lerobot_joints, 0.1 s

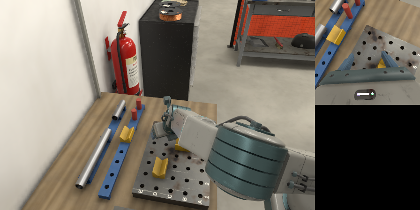R joints -38 56 -69 121 -96 -25 -26, 538 -201 950, 30 -46 -84, -84 -54 0, 84. Torso joints 566. Base. Camera 407 406 1597, 19 -75 -63, -97 -23 -2
{"j1.pos": -38.0, "j2.pos": 56.0, "j3.pos": -68.6, "j4.pos": 121.4, "j5.pos": -95.8, "j6.pos": -25.2, "j7.pos": -26.0, "grip.pos": 76, "t1.pos": 566.5, "forward.pos": 0.0, "left.pos": 0.0, "turn_left.pos": 0.0}

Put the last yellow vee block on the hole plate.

{"j1.pos": -33.6, "j2.pos": 53.2, "j3.pos": -64.7, "j4.pos": 119.4, "j5.pos": -87.7, "j6.pos": -24.5, "j7.pos": -43.6, "grip.pos": 76, "t1.pos": 566.5, "forward.pos": 0.0, "left.pos": 0.0, "turn_left.pos": 0.0}
